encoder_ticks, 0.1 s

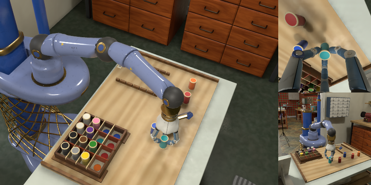R joints -6 65 -46 41 41 85 51, 688 -96 92, 0 0 -100, 29 -96 0, 28, tips 0 -21 146, 19 11 146, -20 11 146. Torso joints 467. Base. Camera 849 -806 1172, -25 61 -75, 90 43 6
1982,2789,1522,2512,2516,3010,2625,28,0,-21,146,19,11,146,-20,11,146,467,0,0,2048

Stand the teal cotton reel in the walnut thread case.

1954,2733,1477,2577,2524,3031,2588,12,0,-10,141,5,3,139,-7,3,140,468,0,0,2048
